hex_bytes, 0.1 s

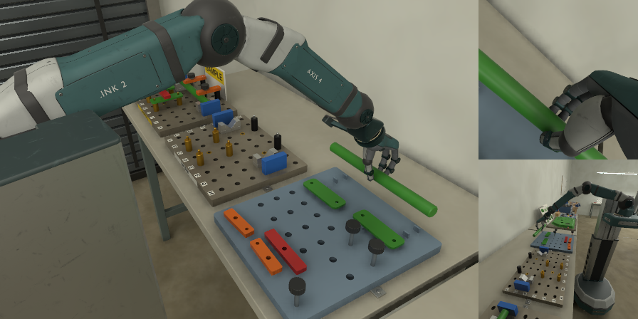R 304 556 766, 0 100 0, 89 0 46, 23, tips 15 29 124, 24 66 125, 6 66 125. Base. Camera 1529, -3 54 84, 100 6 0

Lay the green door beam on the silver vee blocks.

800800800800800800EAF80080080080080080080080080081F800802
